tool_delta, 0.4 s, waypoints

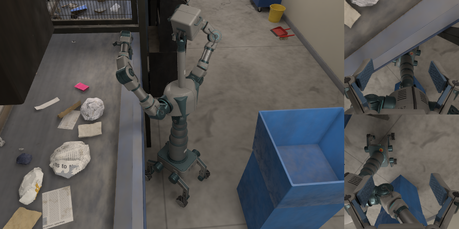R 81 1087 1864, 0 100 0, 61 0 79, 96. L -299 1142 1593, -9 100 2, 51 3 86, 96. Base. Camera 2419, 2 72 69, 100 -3 0

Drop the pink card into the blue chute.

R500500500500500500500 L556394588503510487500 B500500500
